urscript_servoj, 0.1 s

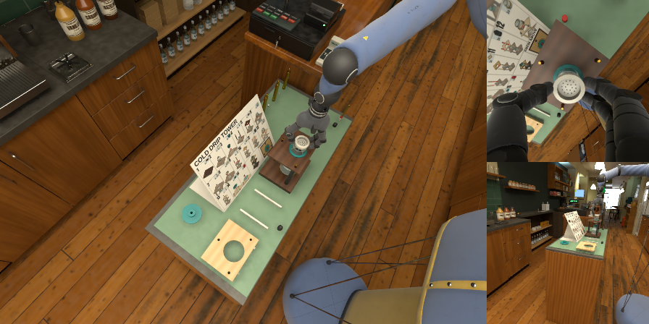R joints 104 45 -117 120 -70 -1 -48, 643 -250 1105, 0 0 -100, -87 -50 0, 49, tips 0 -36 176, 15 36 178, -15 35 178. Torso joints 927. Base. Camera 583 354 1910, 21 -43 -88, -83 -56 8
servoj([1.8075, 0.7940, -2.0502, 2.0949, -1.2269, -0.0175, -0.8301])
rq_move(173)
set_thumb([0.000, -0.036, 0.176])
set_index([0.015, 0.036, 0.178])
set_middle([-0.015, 0.035, 0.178])
set_torso([0.927])
set_base([0.000, 0.000, 0.0000])

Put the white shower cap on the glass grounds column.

rq_move(198)
set_thumb([0.000, -0.024, 0.174])
set_index([0.015, 0.026, 0.176])
set_middle([-0.015, 0.025, 0.176])
set_base([0.000, 0.000, 0.0002])
